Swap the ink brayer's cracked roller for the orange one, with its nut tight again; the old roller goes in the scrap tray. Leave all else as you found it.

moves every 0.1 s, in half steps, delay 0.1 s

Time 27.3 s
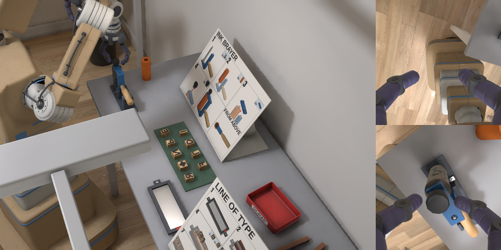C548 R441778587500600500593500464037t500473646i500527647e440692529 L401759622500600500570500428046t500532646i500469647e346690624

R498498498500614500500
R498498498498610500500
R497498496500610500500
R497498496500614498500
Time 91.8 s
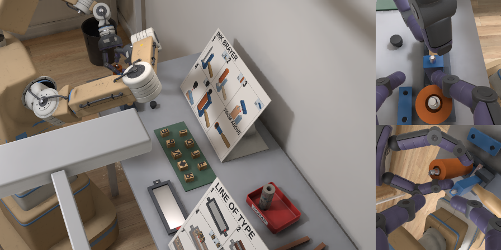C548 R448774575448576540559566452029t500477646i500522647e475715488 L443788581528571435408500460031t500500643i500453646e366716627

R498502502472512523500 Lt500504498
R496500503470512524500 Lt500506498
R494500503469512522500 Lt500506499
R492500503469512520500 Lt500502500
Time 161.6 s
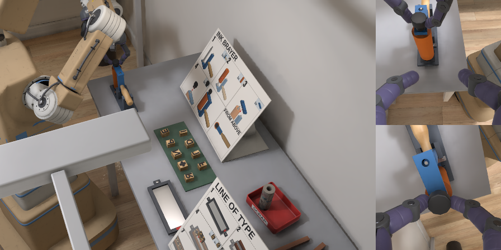C548 R441779587500600500400500500020t500483645i500519646e446699531 L423775609528571435408500460046t500532646i500469647e345705640

R500496498500548500500e499502504
R498496498500548500500
R498496498500548500500e497502505
R497496496500548500500e496500503
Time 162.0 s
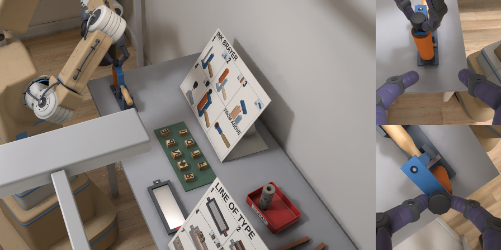C548 R441779587500600500406500534020t500483645i500519646e446699531 L423775609528571435408500460046t500532646i500469647e345705640

R497496496500550498500e499502504
R499496496500550498500e499504504
R500496498500550500500e496500503
R499496496500544500500e496500501
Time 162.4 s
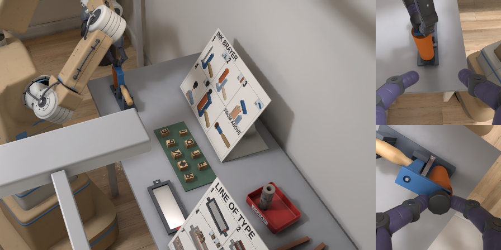C548 R442779587500600500426500568020t500482645i500519646e446699531 L423775609528571435408500460046t500532646i500469647e345705640

R497496496500530500500
R500498498500494500500
R500498498
hold
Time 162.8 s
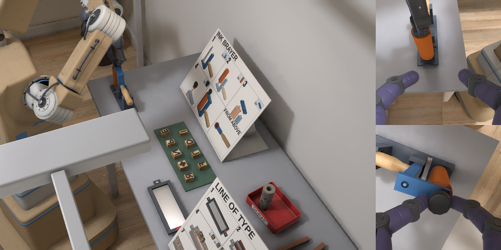C548 R442779587500600500430500571020t500483645i500519646e446698531 L423775609528571435408500460046t500532646i500469647e345705640

hold
hold
R500496498500508500500
R500496498500516500500
R500498498500518500500
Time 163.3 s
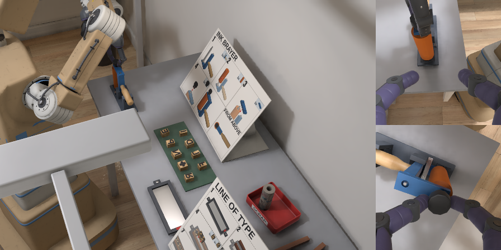C548 R442779587500600500432500573020t500482645i500519646e446699531 L423775609528571435408500460046t500532646i500469647e345705640

R498498498500514500500
R497498496500510500500
hold
hold
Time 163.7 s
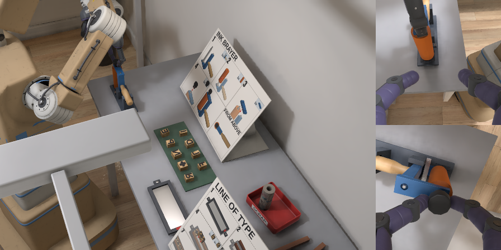C548 R442779587500600500438500578020t500482645i500519646e446699531 L423775609528571435408500460046t500532646i500469647e345705640

Rt500527486i500459476
Rt500510496i500484494
Rt500499500i500501500
Rt500497500i500503500
R500498498t500496500i500504500
Rt500483500i500516500
